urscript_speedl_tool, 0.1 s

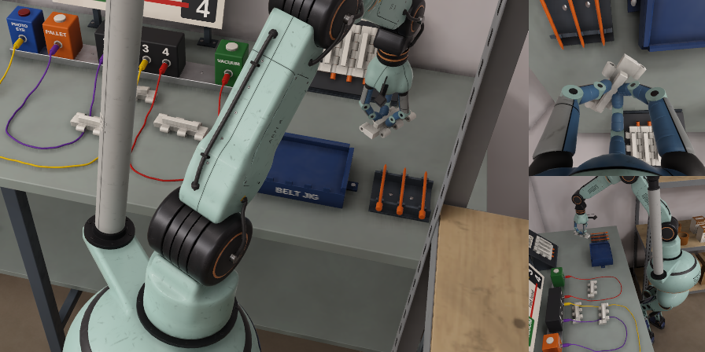R 283 940 1140, 5 100 4, -67 0 74, 7, tips 0 -17 146, 7 6 143, -7 5 144. Base. Camera 1054, 3 70 71, 100 -4 0

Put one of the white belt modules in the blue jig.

speedl(in_tool([0.172, 0.023, -0.008, 0.03, -0.02, -0.69]), a=5)
rq_move(255)
set_thumb([0.000, 0.000, 0.000])
set_index([0.000, 0.000, 0.000])
set_middle([-0.011, -0.003, 0.006])
set_base([0.000, 0.000, 0.00])
